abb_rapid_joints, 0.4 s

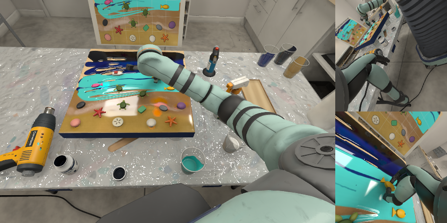R joints 47 29 -31 90 51 -127 121, 577 -227 122, 3 -3 -100, 72 -69 4, 6, tips 14 25 90, 15 50 92, 5 36 57. L joints -21 68 21 90 139 -99 -53, 270 518 101, -7 -3 -100, -41 91 0, 81, tips 13 16 100, 18 -95 101, 3 -95 102. Torso joints 256. Base. Head -25 50. Camera 118 -31 611, 49 -27 -83, -42 -91 5
T_ROB_R: MoveAbsJ [46.6,28.9,-30.9,90.3,51.0,-126.7,120.9], vmax, fine, tool0;
T_ROB_R: g_MoveTo 5.8;
T_ROB_R: Set_thumb [14.3,25.0,90.2];
T_ROB_R: Set_index [15.0,50.4,91.7];
T_ROB_R: Set_middle [5.5,36.3,57.1];
T_ROB_L: MoveAbsJ [-21.3,67.7,21.5,90.5,139.4,-98.7,-52.7], vmax, fine, tool0;
T_ROB_L: g_MoveTo 80.6;
T_ROB_L: Set_thumb [13.1,16.2,100.1];
T_ROB_L: Set_index [17.7,-95.1,101.0];
T_ROB_L: Set_middle [3.4,-95.1,102.5];
Set_torso [256.1];
Set_base [0.0,0.0,0.0];
Set_head [-24.9,50.1];

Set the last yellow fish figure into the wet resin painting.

T_ROB_R: MoveAbsJ [46.7,28.8,-31.3,89.6,50.4,-125.7,120.6], vmax, fine, tool0;
T_ROB_R: g_MoveTo 3.4;
T_ROB_R: Set_thumb [14.1,25.8,89.6];
T_ROB_R: Set_index [15.0,47.8,90.6];
T_ROB_R: Set_middle [5.4,36.3,57.9];
T_ROB_L: Set_thumb [12.8,16.7,99.8];
T_ROB_L: Set_index [18.1,-95.0,101.4];
Set_head [-24.8,50.0];
